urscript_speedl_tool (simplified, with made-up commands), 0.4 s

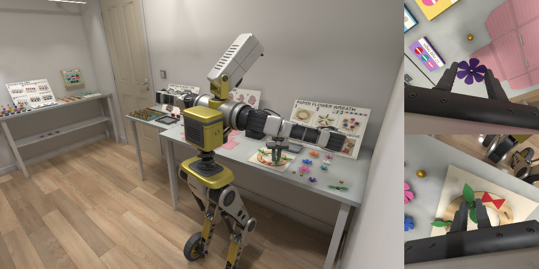R 385 628 1044, 0 100 -1, -100 0 6, 17. L -128 589 1634, 0 100 0, 16 0 -99, 52. Base. Camera 672, -2 40 91, 100 4 0

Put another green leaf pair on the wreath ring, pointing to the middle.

right: speedl(in_tool([0.000, 0.000, 0.024, 0.00, 0.00, 0.00]), a=5)
right: rq_move(239)
left: speedl(in_tool([0.000, 0.000, 0.000, 0.00, 0.00, 0.00]), a=5)
left: rq_move(158)
set_base([0.000, 0.000, 0.000])
